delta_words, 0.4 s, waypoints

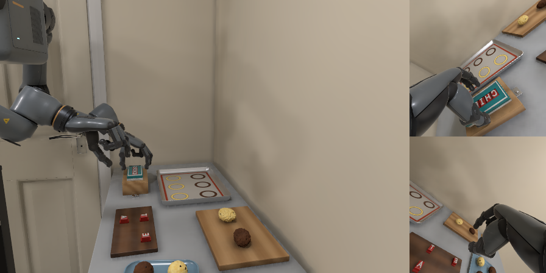R -218 199 702, 42 91 2, 89 -42 16, 19, tips 17 22 124, 26 70 125, 6 44 75, -13 40 66. L -260 332 1051, 1 100 0, -97 1 -23, 67, tips 17 -5 124, 27 -88 125, 6 -89 125, -13 -40 66. Camera 418, 0 20 98, 100 -1 0

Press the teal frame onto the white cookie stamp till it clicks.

R right 0 open 1t500499500i500500500m500500499r500500500 L right 33 up 60 near 18 tipnear 4 ccw 3 tipright 12 open 1t500500500i500500500m500500500r500500500
